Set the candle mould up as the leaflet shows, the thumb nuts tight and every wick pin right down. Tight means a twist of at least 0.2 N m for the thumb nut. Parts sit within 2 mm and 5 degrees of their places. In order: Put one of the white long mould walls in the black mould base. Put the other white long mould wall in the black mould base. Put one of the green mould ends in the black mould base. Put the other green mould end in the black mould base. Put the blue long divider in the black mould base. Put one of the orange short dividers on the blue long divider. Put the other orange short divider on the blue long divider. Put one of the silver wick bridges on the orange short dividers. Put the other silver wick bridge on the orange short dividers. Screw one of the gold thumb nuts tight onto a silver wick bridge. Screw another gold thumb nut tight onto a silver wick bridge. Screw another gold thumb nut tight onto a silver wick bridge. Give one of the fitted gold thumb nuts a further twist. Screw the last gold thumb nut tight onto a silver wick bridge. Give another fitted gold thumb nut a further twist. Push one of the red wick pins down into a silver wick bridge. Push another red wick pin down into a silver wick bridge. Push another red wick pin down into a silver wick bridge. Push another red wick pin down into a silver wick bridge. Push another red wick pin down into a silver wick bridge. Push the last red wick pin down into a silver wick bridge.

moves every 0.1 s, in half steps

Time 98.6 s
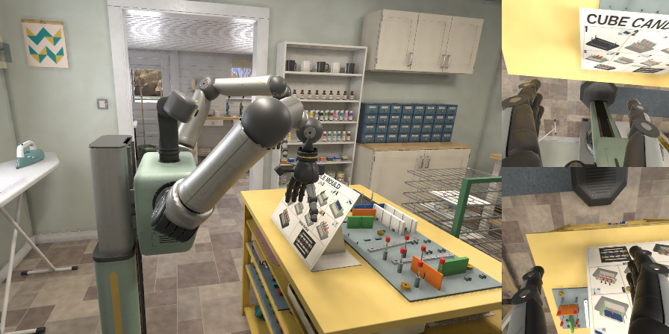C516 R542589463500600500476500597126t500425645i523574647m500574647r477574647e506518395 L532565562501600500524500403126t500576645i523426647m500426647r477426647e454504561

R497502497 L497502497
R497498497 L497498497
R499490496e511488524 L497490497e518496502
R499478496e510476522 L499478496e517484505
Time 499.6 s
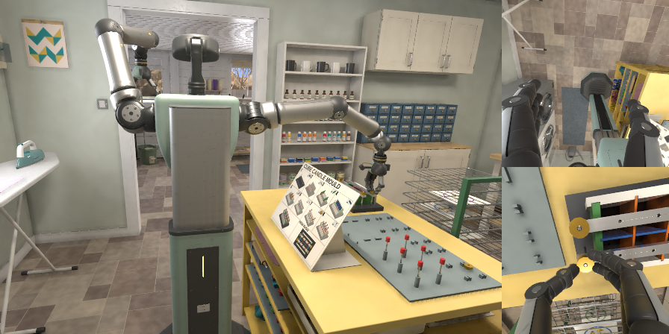C516 R657621600498600502496497600018t500482644i523512644m500518646r477578645e588520568 L365517638500600501597500523126t500576645i523426647m500426647r477426647e359456559

R496498489500612500500
R494498489500612500500
R492498490499612498500
R490498491500614500500
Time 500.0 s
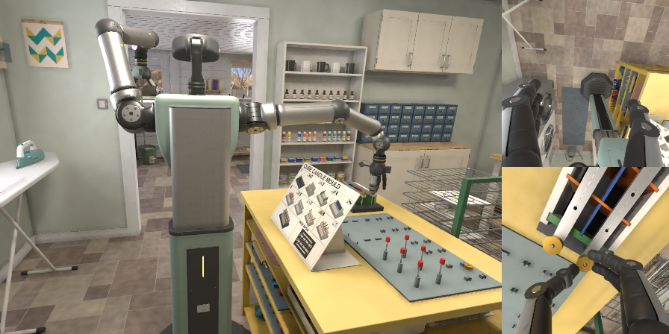C516 R656621599500600502572498570018t500482644i523512644m500517646r477578645e589524564 L365517638500600501597500523126t500576645i523426647m500426647r477426647e359456559

R490500491500614500500
R488500491500612500500
R487498494500606500500
R490500495500566500500
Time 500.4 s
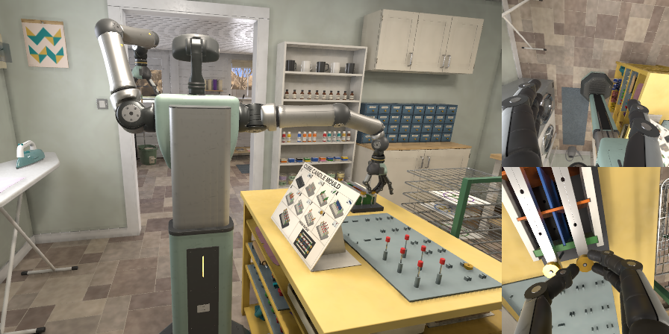C516 R655621598501600501600499500018t500482644i523512644m500517646r477578645e590527561 L365517638500600501597500523126t500576645i523426647m500426647r477426647e359456559

R492500495500526500500
Rt500507498i500499500m500493498
Ri500498499m500492497
Rt500506498m500493498
R494500494500498500500t500502499i500499499m500498499
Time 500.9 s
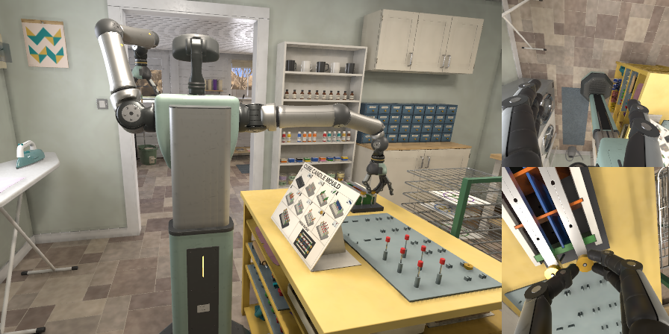C516 R655621598501600501600499495018t500481644i523512644m500517646r477578645e590528560 L365517638500600501597500523126t500576645i523426647m500426647r477426647e359456559

R494500494500496500500t500500499i500501500m500501500
R494500494500496500500t500499500
R494500494500488500500i500501500m500501500
R496500495500452500500t500499500i500501500m500501500
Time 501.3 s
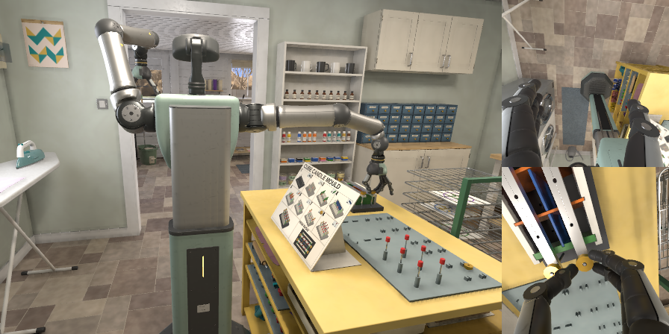C516 R655621598501600501600499500021t500480644i523514645m500518646r477578645e590527560 L365517638500600501597500523126t500576645i523426647m500426647r477426647e359456559

R499498498500412500500t500497500i500503500m500503500
R500498500500390500500t500494500i500508501m500506500r500508496
R500500500500384500500t500494500i500510501r500515491
R499500503500386500500i500508501m500504500r500519488
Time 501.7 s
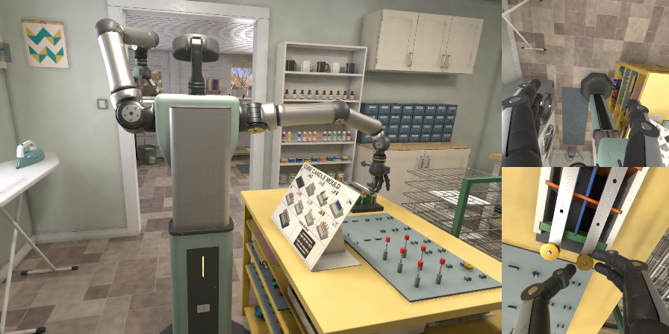C516 R656621598500600502573499568029t500476644i523520645m500523646r477584642e589524563 L365517638500600501597500523126t500576645i523426647m500426647r477426647e359456559

R499500503502388499500i500504501r500516490
R499500503502388499500i500502501r500512492
R496498501500386500500r500507495
R492498503500388500500r500503497
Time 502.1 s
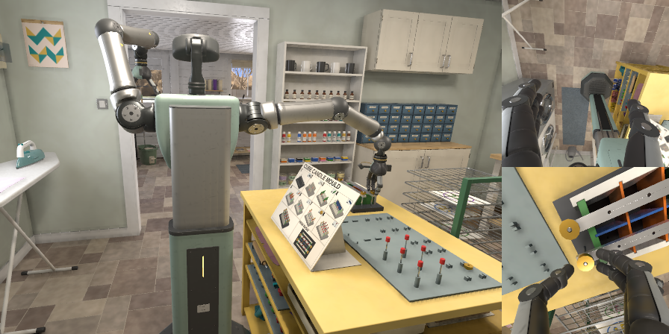C516 R657621600498600502499497600033t500473644i523525646m500524646r477601631e589520567 L365517638500600501597500523126t500576645i523426647m500426647r477426647e359456559

R492498503499388498500
R494498502501388497500
R492500501502388499500r500501499
R492498501502390499500
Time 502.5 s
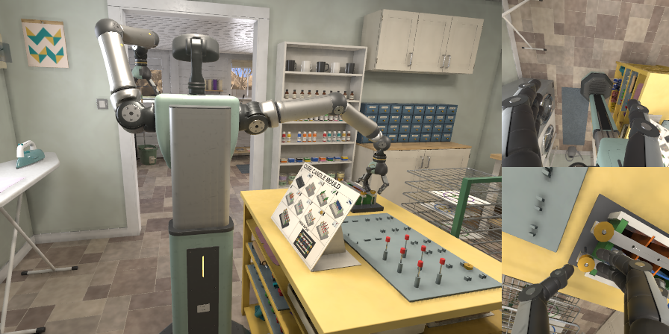C516 R656621601497600502425497566034t500473644i523525647m500524646r477602630e587516570 L365517638500600501597500523126t500576645i523426647m500426647r477426647e359456559

R491498499499388498500
R489498500499388498500
R489498500502388499500
R490498495502388499500
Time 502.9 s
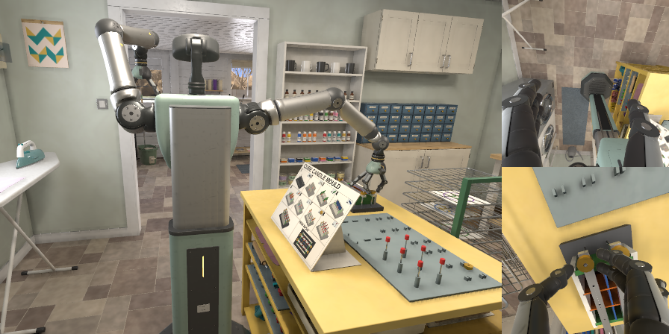C516 R655621602497600500401497487034t500473644i523525647m500524646r477602629e586511574 L365517638500600501597500523126t500576645i523426647m500426647r477426647e359456559

R491498493501388497500
R493498492501390497500
R493500492500390500500
R495500491500390500500
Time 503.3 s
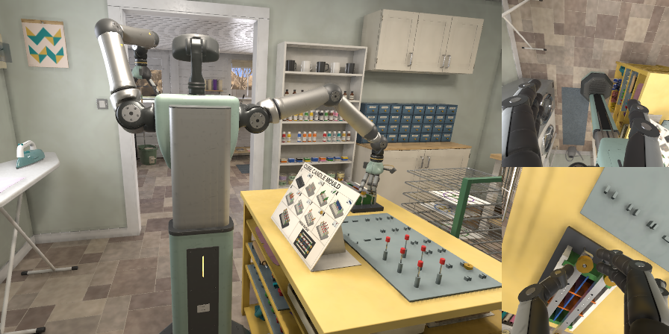C516 R654621601499600499443498418034t500473644i523525647m500524646r477602629e584507578 L365517638500600501597500523126t500576645i523426647m500426647r477426647e359456559

R497498491502388499500
R497498491501386497500
R497500491501386497500
R498500490500386500500e503530520
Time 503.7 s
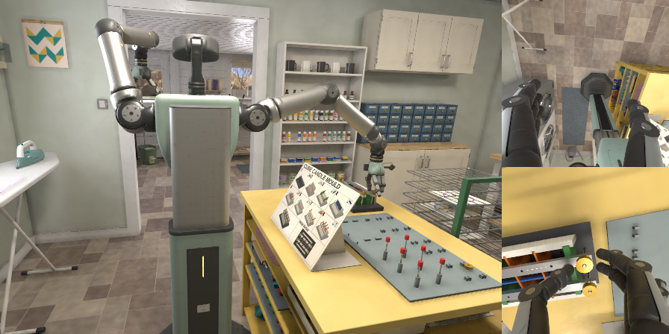C516 R653621599500600499523499403034t500473644i523525647m500524646r477602629e582506584 L365517638500600501597500523126t500576645i523426647m500426647r477426647e359456559

R501500491500394500500
R501500496502436499500
R498500494502476499500
hold
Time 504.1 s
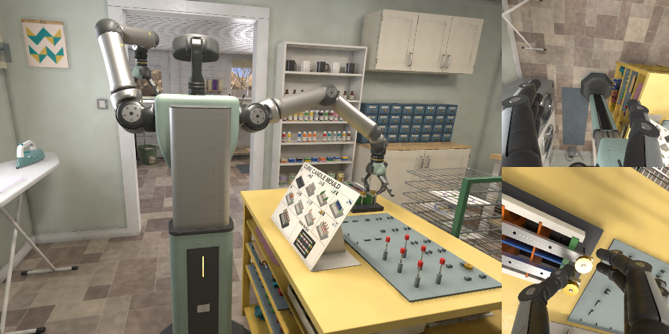C516 R654621599501600500567500426034t500473644i523525647m500524646r477602629e582508585 L365517638500600501597500523126t500576645i523426647m500426647r477426647e359456559

R497500497500500500500
hold
hold
R495498498t500501500i500498500m500499500
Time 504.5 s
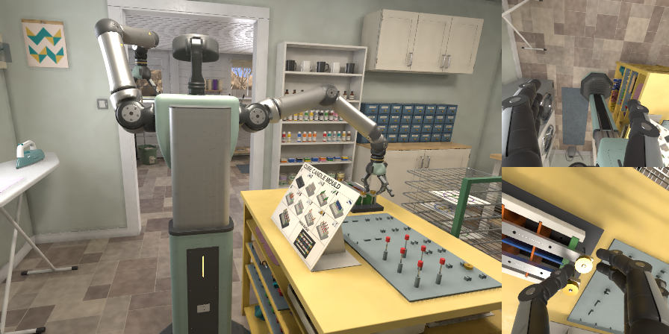C516 R654621599501600500567500426034t500473644i523525647m500524646r477602629e582508585 L365517638500600501597500523126t500576645i523426647m500426647r477426647e359456559

Rt500504500i500495500m500495500
Rt500508500i500492500m500492500
Rt500510500i500489500m500490500
Rt500501500i500499500m500499500
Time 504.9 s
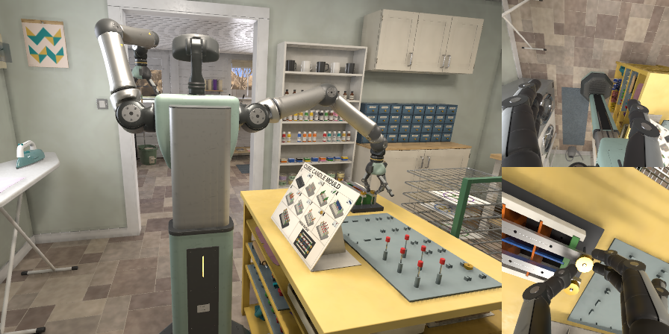C516 R654621599501600500567500426020t500479645i523517647m500517647r477602629e582507585 L365517638500600501597500523126t500576645i523426647m500426647r477426647e359456559

Rt500504499i500497499m500497499r500497503
Rt500507498i500496498m500495498r500494505
R497500497500508500500t500509496i500493497m500493497
R496500499500546500500t500510497i500493498m500492498r500494505
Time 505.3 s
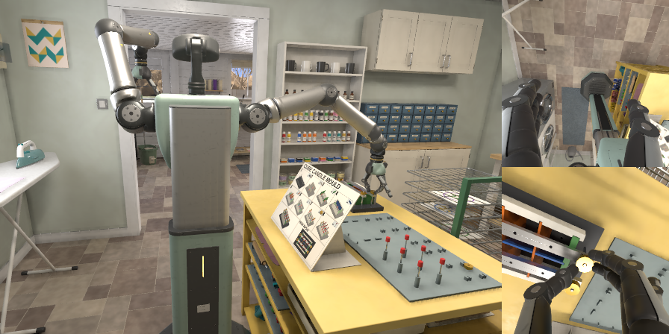C516 R653621599500600500563500422018t500481644i523513645m500517646r477597634e582507585 L365517638500600501597500523126t500576645i523426647m500426647r477426647e359456559

R496500499500588500500r500494505
R496498501500610500500m500492498r500493505
R499500503498612501500i500497499r500493505
R499500503498612501500
